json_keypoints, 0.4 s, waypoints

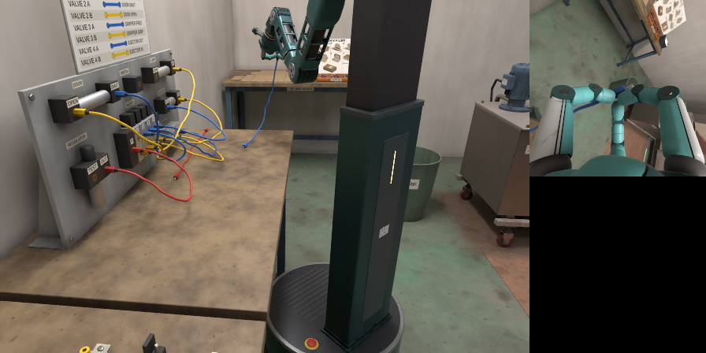R 589 -229 1105, 44 -69 -57, -58 -70 40, 5, tips 0 -13 135, 8 5 132, -9 5 133. Base. Camera -690 864 1290, 71 -56 -42, -62 -78 -2
{"arm": {"points": [535.8, -145.5, 1173.6, 596.1, -219.7, 1100.0, 581.4, -237.5, 1110.3], "thumb": [0.0, -13.1, 134.6], "index": [8.0, 4.6, 132.2], "middle": [-9.1, 5.3, 132.7]}, "base": [0.0, 0.0, 0.000]}

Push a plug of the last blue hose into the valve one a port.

{"arm": {"points": [570.2, -149.6, 1246.2, 638.3, -221.4, 1177.2, 625.5, -239.2, 1187.4], "thumb": [0.0, -12.5, 136.8], "index": [11.3, 6.8, 136.8], "middle": [-11.3, 6.8, 136.4]}, "base": [-0.1, 0.0, 0.000]}
